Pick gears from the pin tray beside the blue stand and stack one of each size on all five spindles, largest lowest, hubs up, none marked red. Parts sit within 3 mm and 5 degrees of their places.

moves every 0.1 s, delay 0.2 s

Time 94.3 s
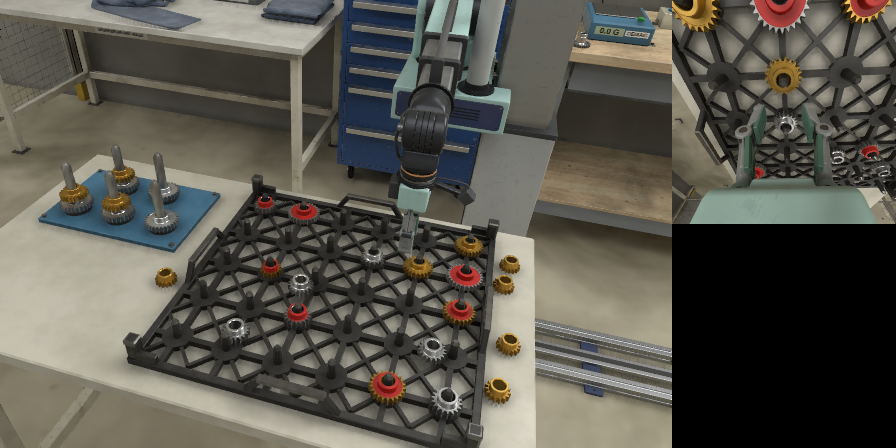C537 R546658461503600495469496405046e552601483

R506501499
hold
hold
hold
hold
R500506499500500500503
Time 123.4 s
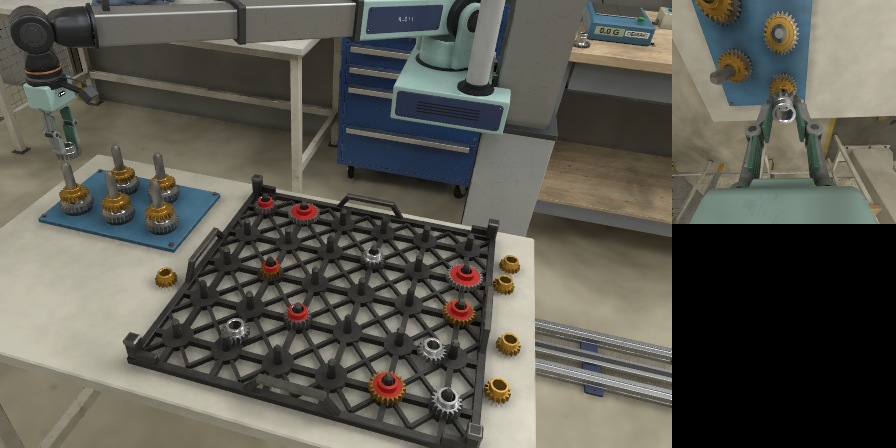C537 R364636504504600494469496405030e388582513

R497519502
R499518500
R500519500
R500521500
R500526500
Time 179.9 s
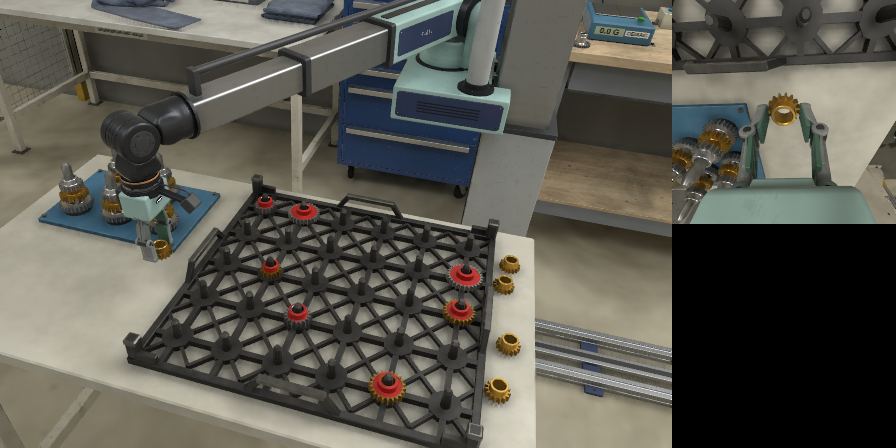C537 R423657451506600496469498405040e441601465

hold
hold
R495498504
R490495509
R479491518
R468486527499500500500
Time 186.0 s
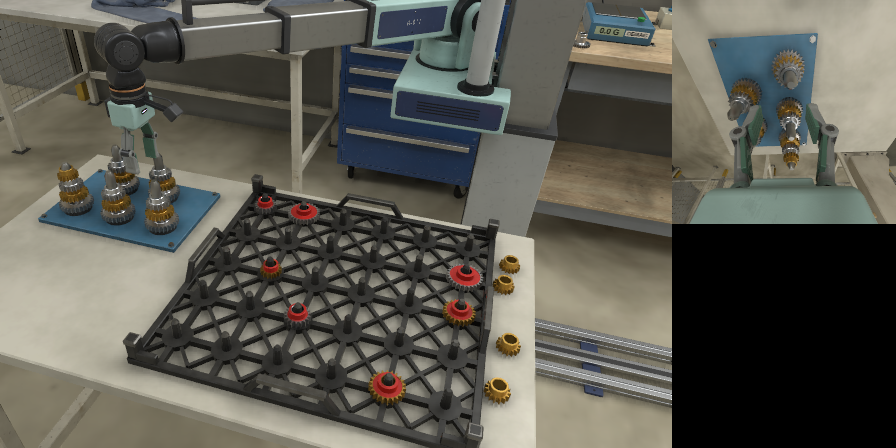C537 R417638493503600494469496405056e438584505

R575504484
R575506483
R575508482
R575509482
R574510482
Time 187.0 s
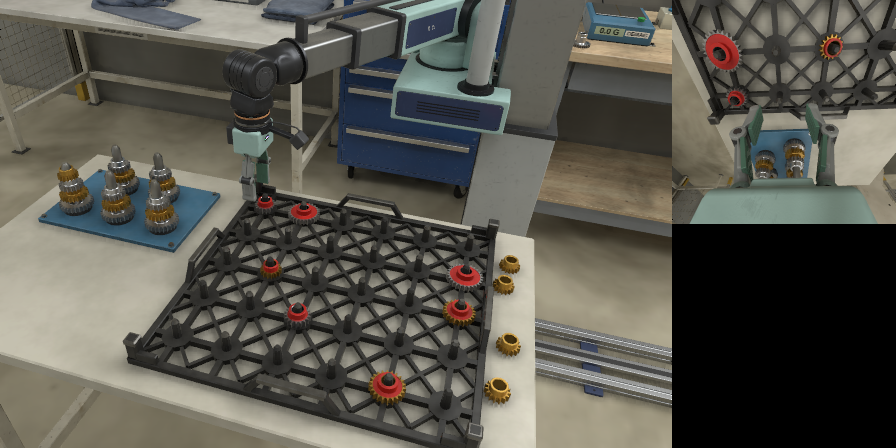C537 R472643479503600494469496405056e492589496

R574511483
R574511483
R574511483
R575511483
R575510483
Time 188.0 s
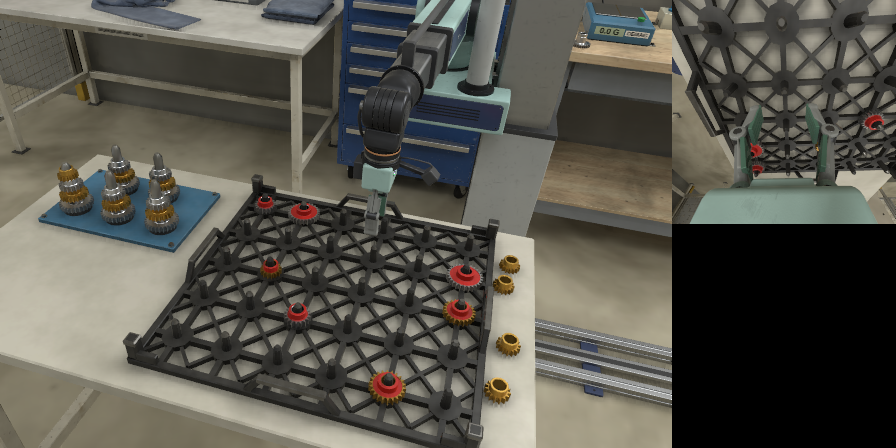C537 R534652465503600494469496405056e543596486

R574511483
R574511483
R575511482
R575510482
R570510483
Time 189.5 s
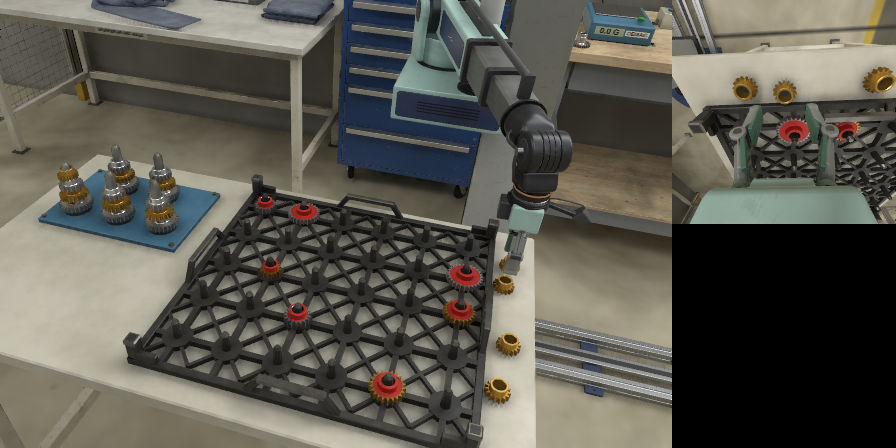C537 R590660452504600494469496405056e590603474

R500526499
R500533499
R500531499
R500524500
R500514500
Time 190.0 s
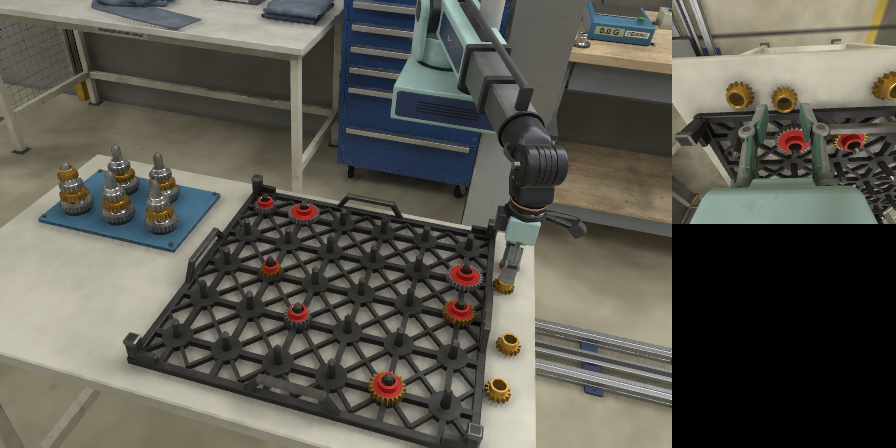C537 R590670452504600494469496405041e590611474

hold
hold
R500501500500500500475
hold
hold
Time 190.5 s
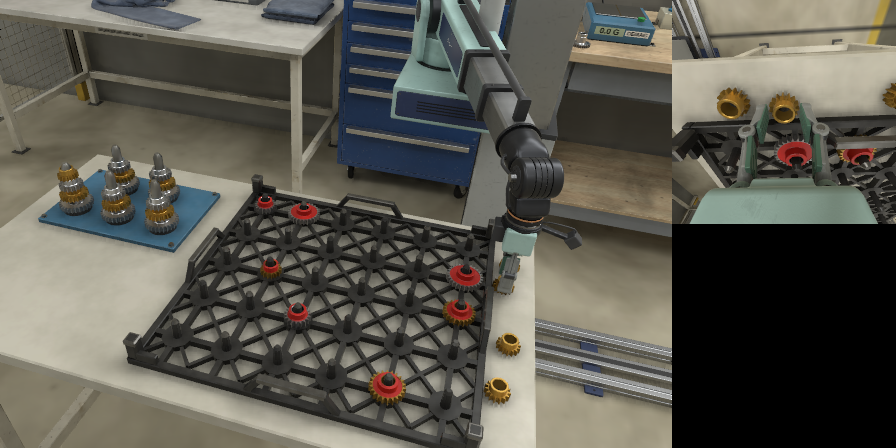C537 R590673452504600494469496405041e590614474

hold
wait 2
R500499500
R500493500
R500484500
R501470500
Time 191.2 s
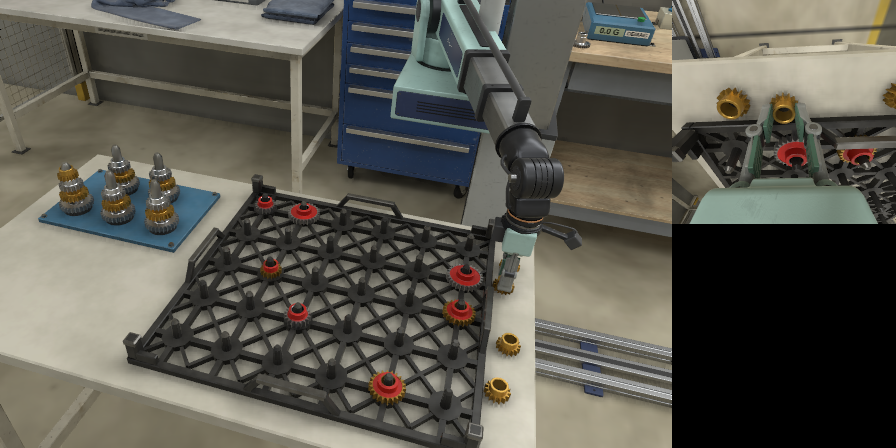C537 R590673452504600494469496405028e590614474

R501460500
R501459500
R500467501
R500479500
hold
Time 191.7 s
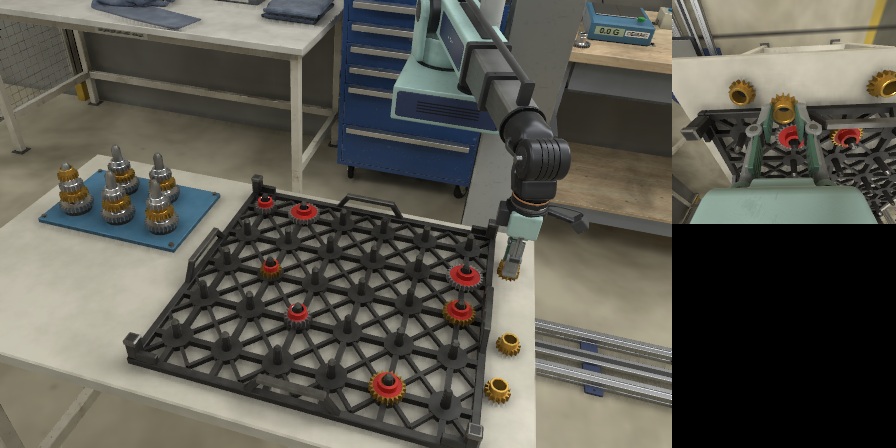C537 R590659452504600494469496405028e590603474

hold
hold
hold
R494499502
R486498505
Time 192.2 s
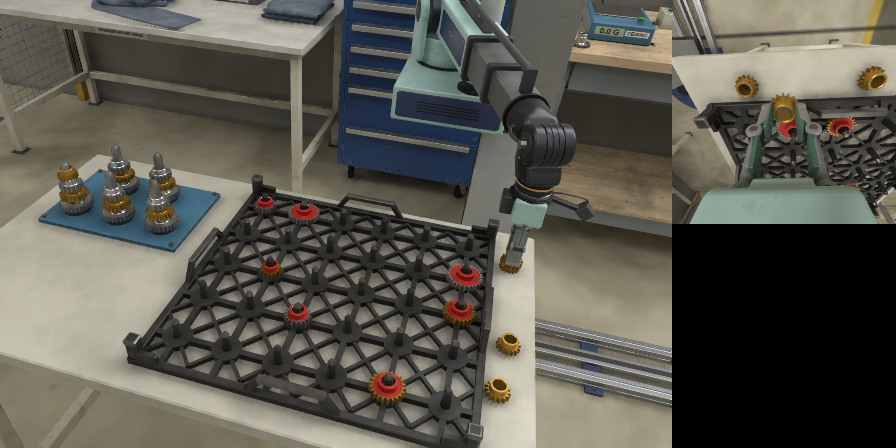C537 R590657452504600494469496405028e590600474

R472496510
R458494515
R444492520
R435490523
R431490525
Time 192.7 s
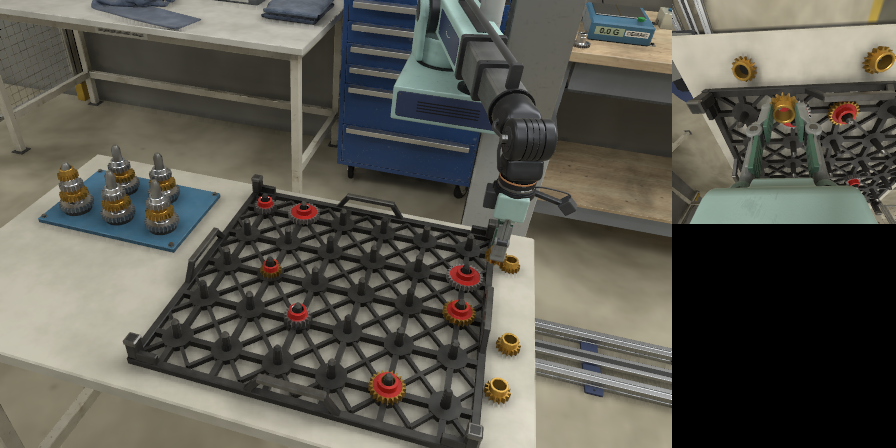C537 R579655456504600494469496405028e580599478

R429490525
R429490526
R428490526
R428490527
R428489526
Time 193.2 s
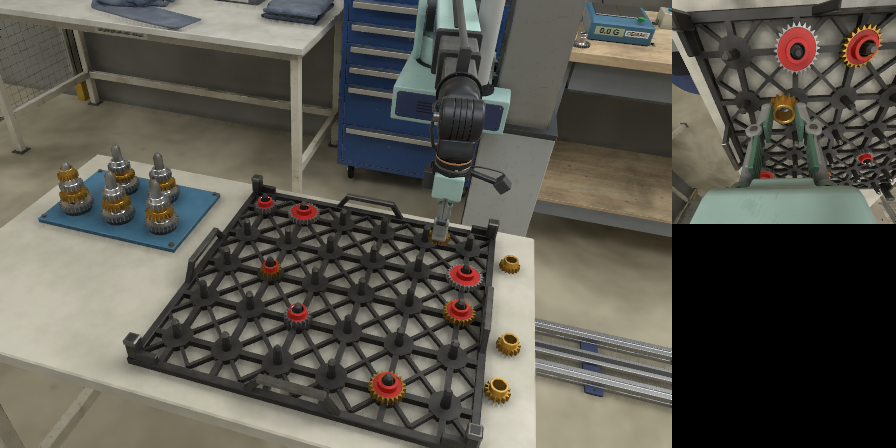C537 R548651466504600494469496405028e557596487

R429489526
R429490526
R429490526
R428490526
R428489525
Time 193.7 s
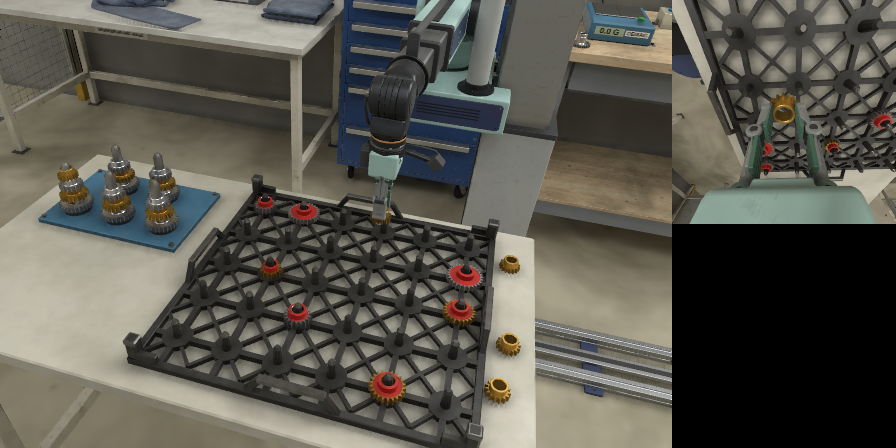C537 R520647477504600494469496405028e533592496

R428489525
R428489525
R427490526
R427490526
R428490526
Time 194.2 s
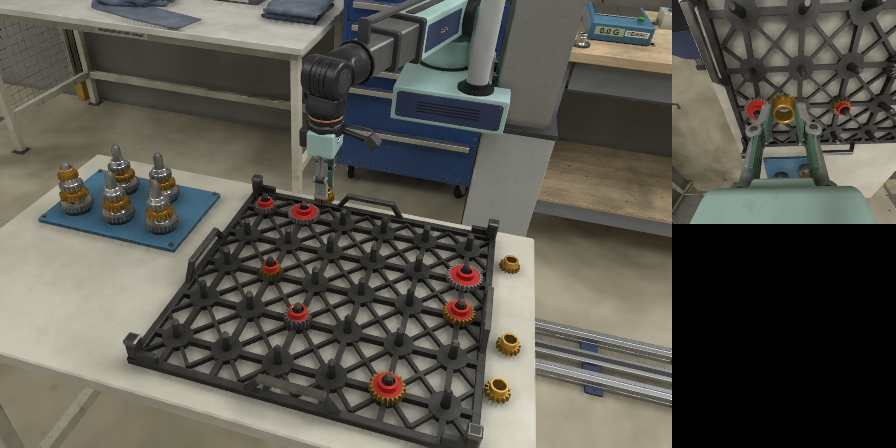C537 R494643485504600494469496405028e509589504

R428490526
R428490526
R428490526
R428490526
R428490525
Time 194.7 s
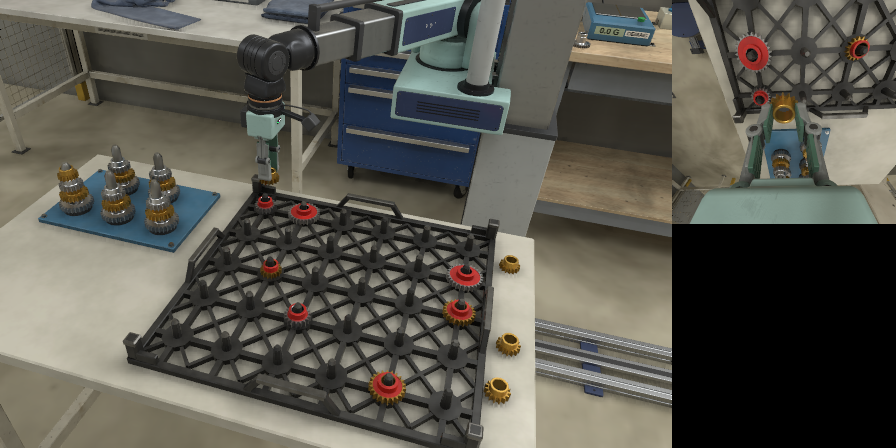C537 R463639497504600494469496405028e484586511

R427490525
R427489525
R427489526
R427489526
R427491526
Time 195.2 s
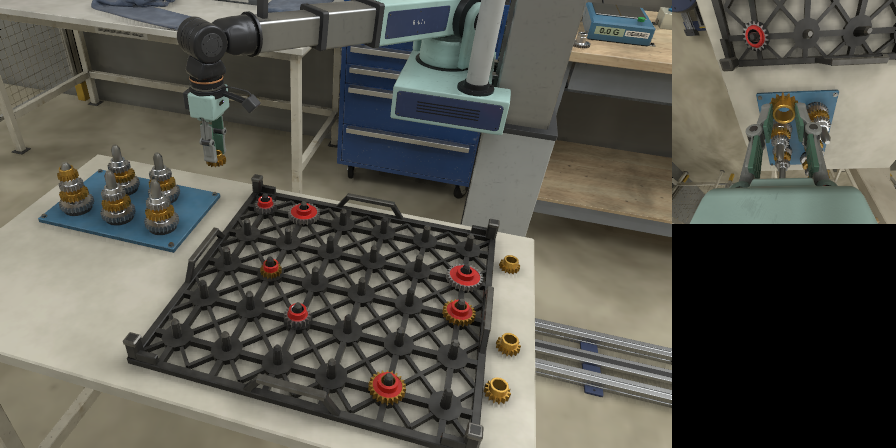C537 R437635506504600494469496405028e458582518

R428493526
R428496526
R428498526
R428499526
R429501526
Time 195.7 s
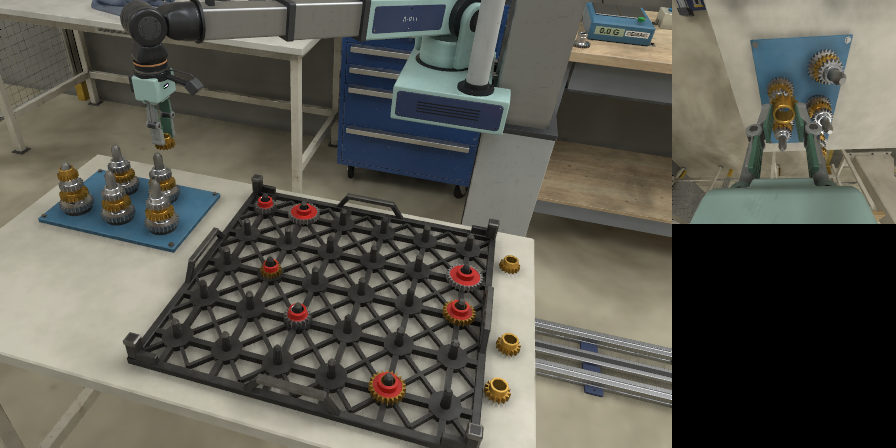C537 R406633517504600494469496405028e431580526

R433504524
R446511520
R461517514
R479520508
R490520504
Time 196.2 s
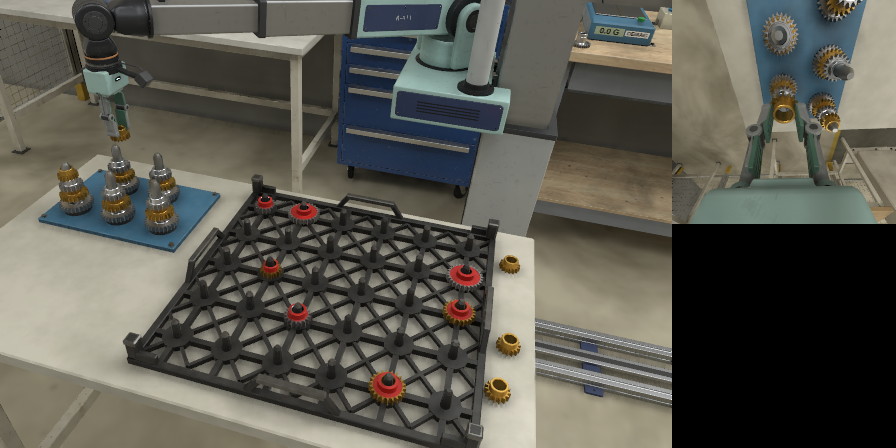C537 R384636524504600494469496405028e408582533

R497520502
R499520501
R500520500
R500520500
R500518500
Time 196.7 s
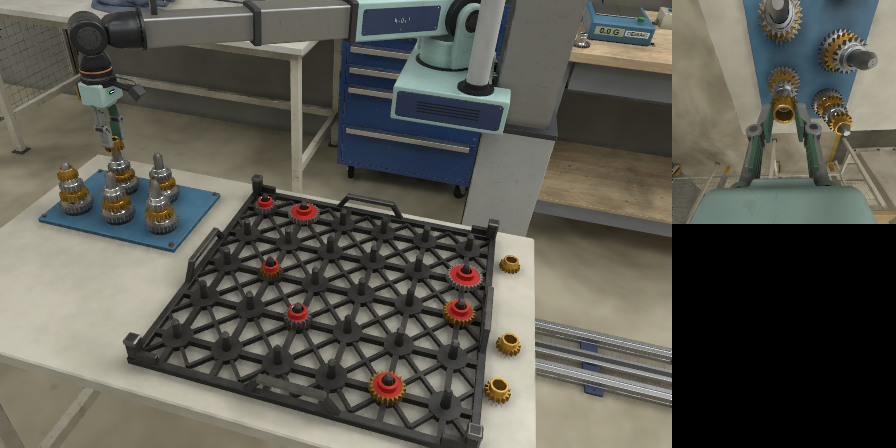C537 R382644525504600494469496405028e406589533

R500515500
R500510500
hold
hold
hold
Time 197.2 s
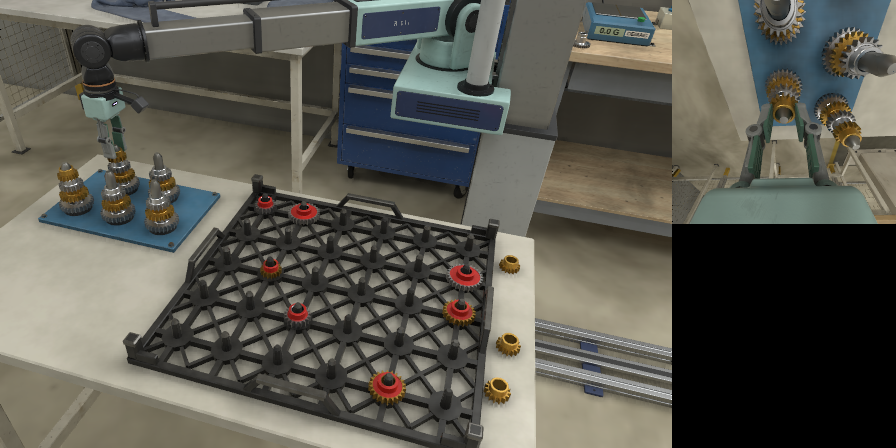C537 R382649525504600494469496405028e406594533

R500501500500500500515
hold
hold
hold
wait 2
R500497500
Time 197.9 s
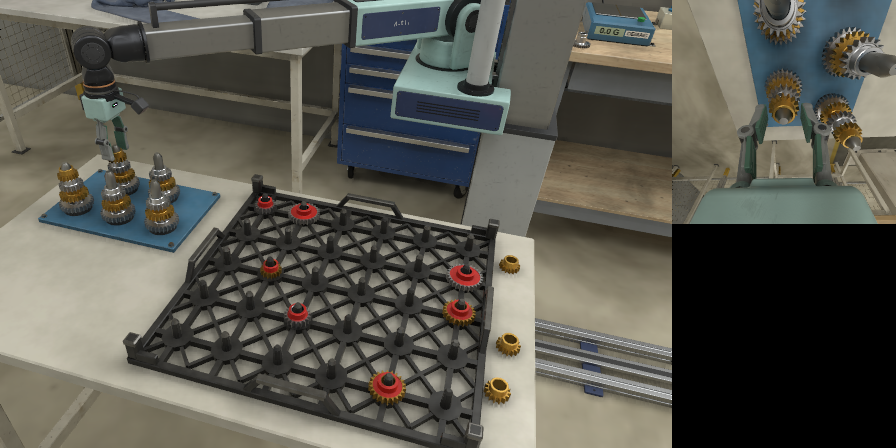C537 R382649526504600494469496405043e406594533

R500491500
R501482500
R502473499
R510470497
R523474493
R539482489
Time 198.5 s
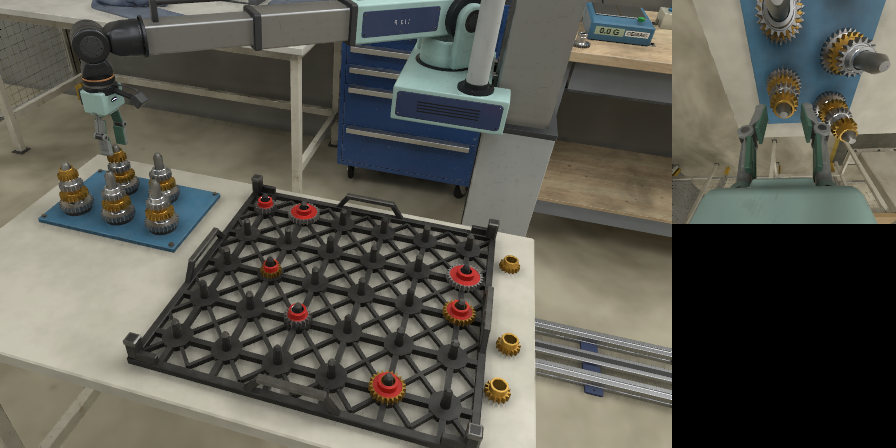C537 R382644525503600494469496405043e407588533

R554490485
R564496483
R571500482
R573501482
R574501481
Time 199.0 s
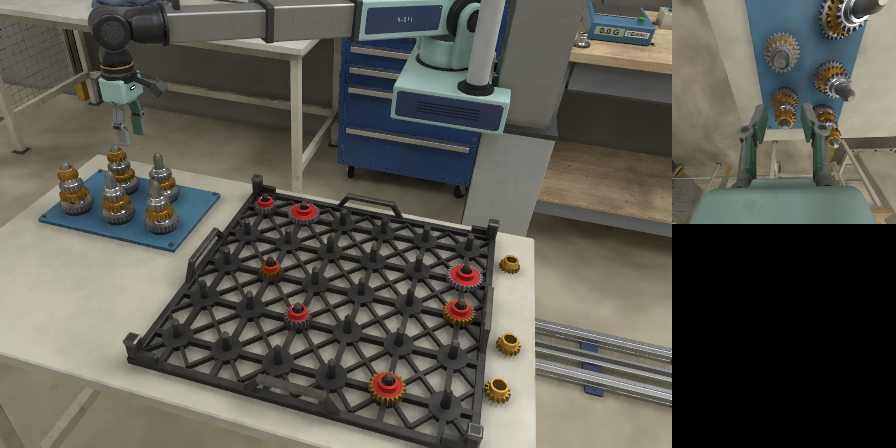C537 R400638520503600494469496405043e426584529

R574501480
R573503480
R573505480
R573507480
R573508480
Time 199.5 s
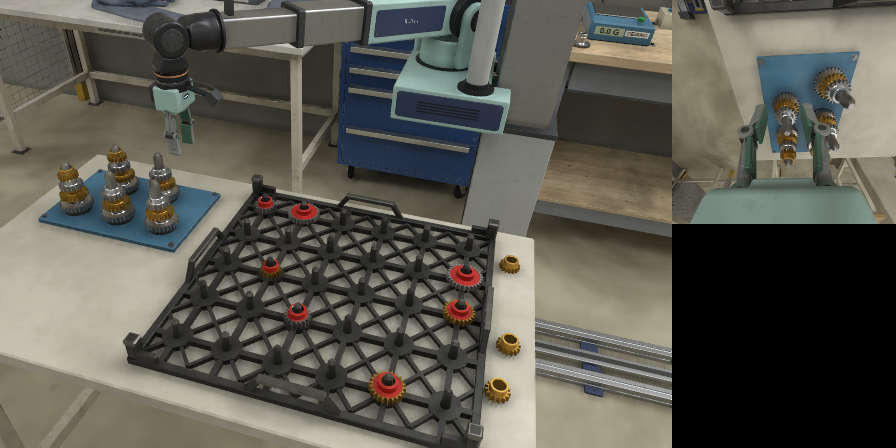C537 R429639513503600494469496405043e454585524

R572509481
R572509481
R573509481
R574509481
R574509481
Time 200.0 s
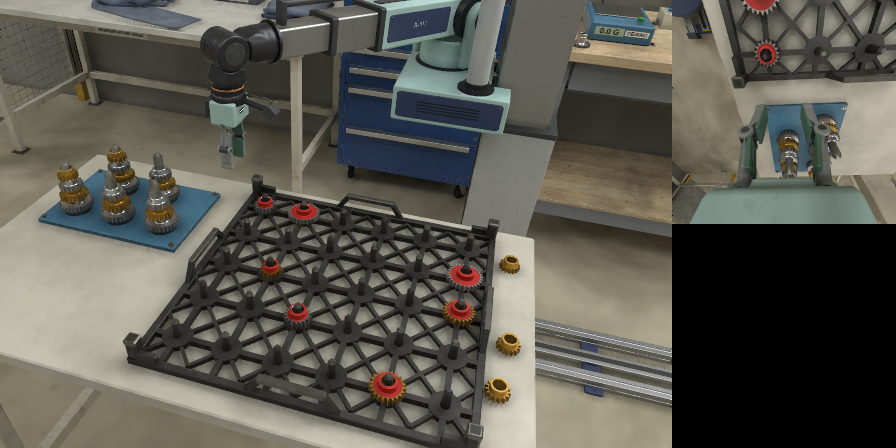C537 R460642504503600494469496405043e480588519

R574509481
R573510481
R572510481
R572510481
R572509480
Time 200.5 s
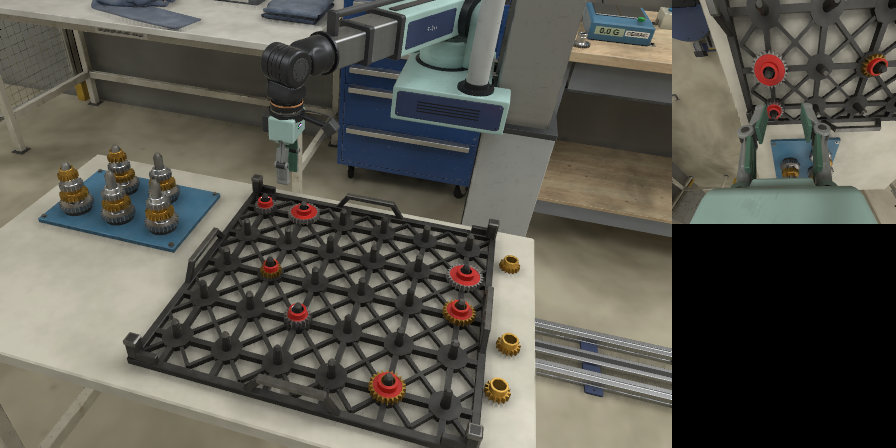C537 R486646497503600494469496405043e506591514

R573509480
R573509480
R573510480
R572510480
R573510481
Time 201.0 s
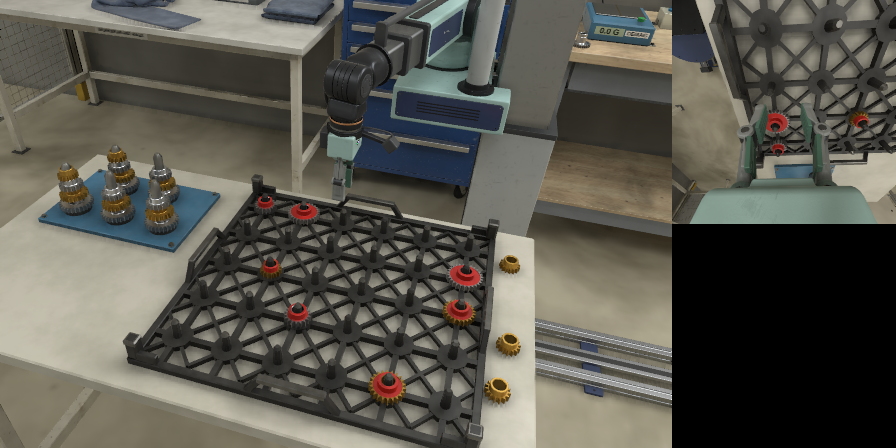C537 R515649489503600495469496405043e531594508

R573509481
R573509481
R573509480
R573509480
R573509480
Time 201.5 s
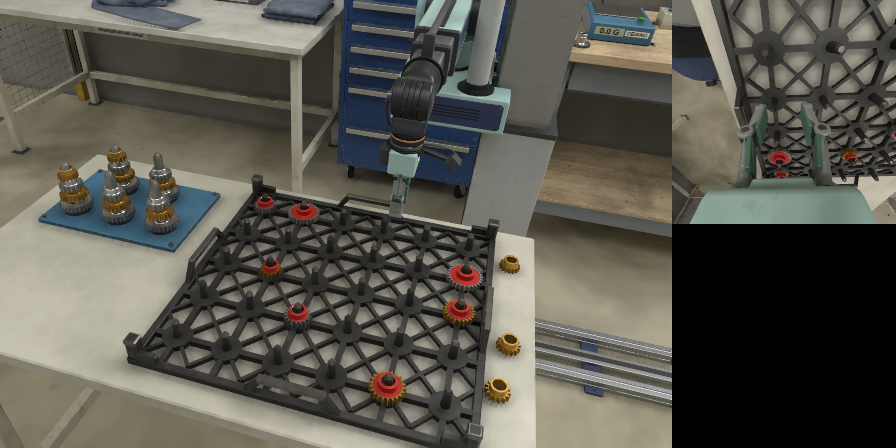C537 R547654481503600495469496405043e554598502

R573510481
R573510481
R572510480
R569508481
R564507482
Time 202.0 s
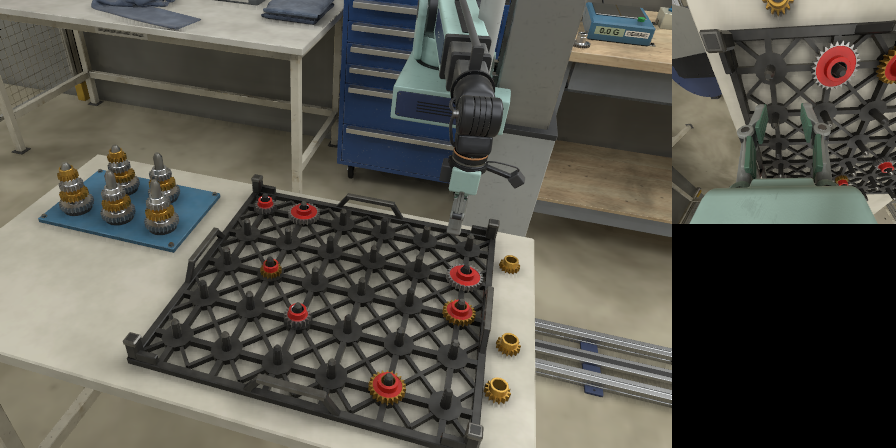C537 R573657474503600494469496405043e578601495

R554506485
R540505489
R526503493
hold
R506501499
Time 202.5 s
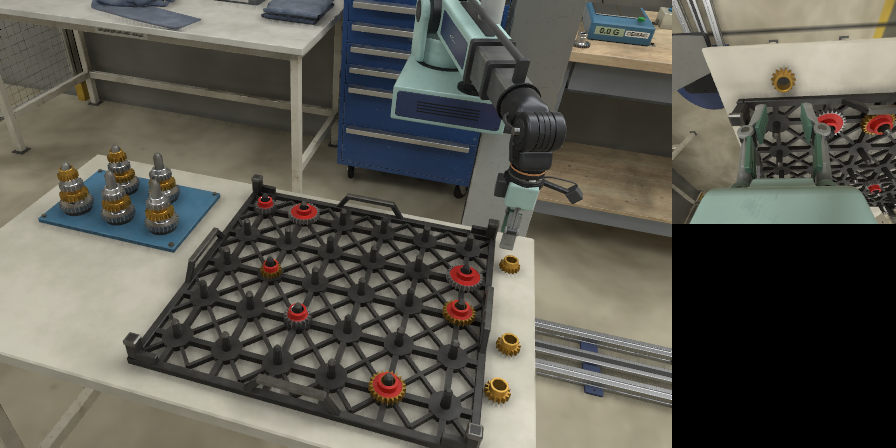C537 R595660467503600494469496405043e595603490

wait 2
R500500500
hold
R500504500500499500503
R500510500500499500503
R500520500500500500503
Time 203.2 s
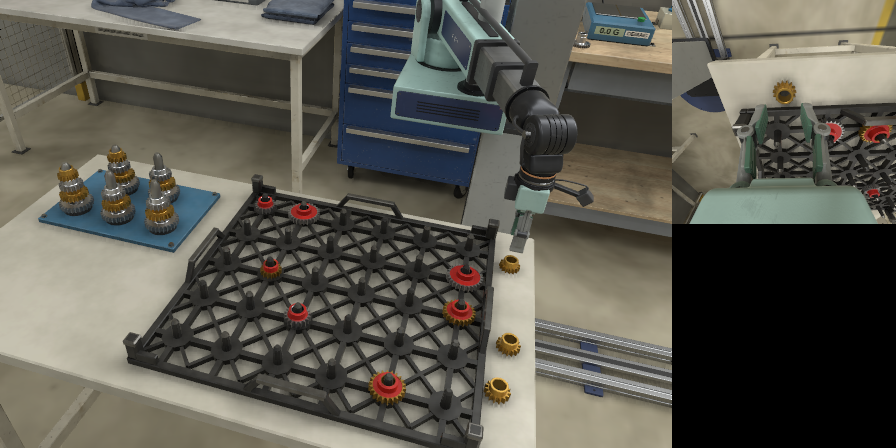C537 R597660467503600494469496405043e596603489

R500530500500500500496
R500532500
R500528500
R500518500
R500510500
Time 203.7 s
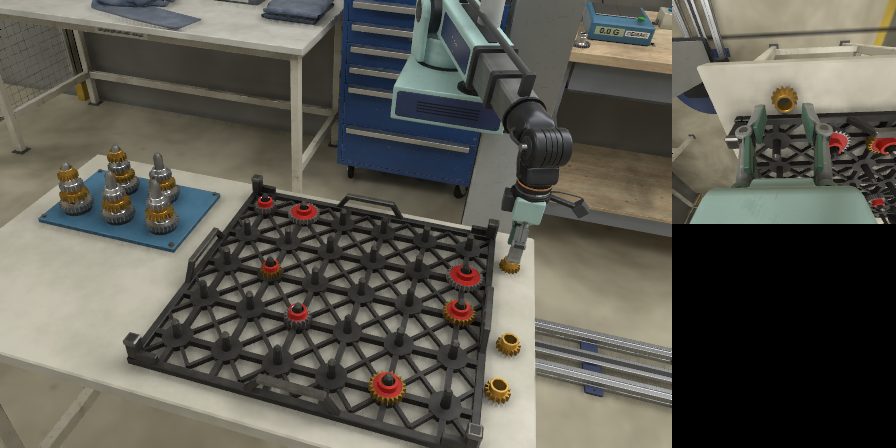C537 R597670467503600494469496405041e596611489

hold
hold
R500500500500500500475
hold
hold
hold
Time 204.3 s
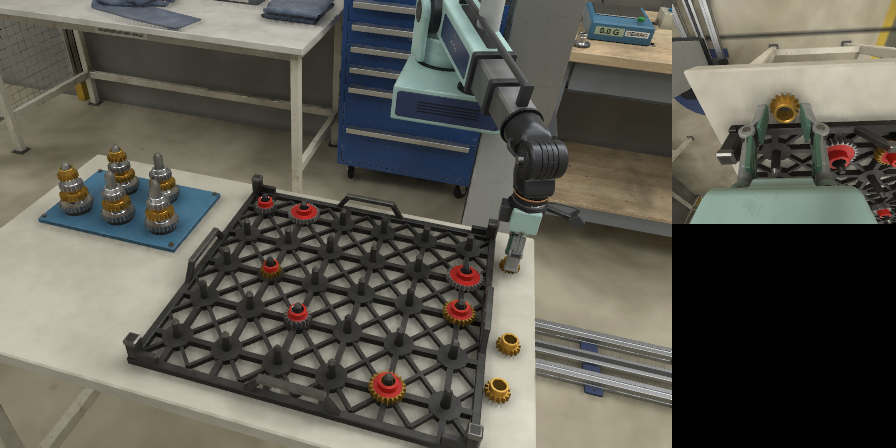C537 R597673467503600494469496405041e596614489

hold
hold
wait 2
R500497500
R500490500
R500478500
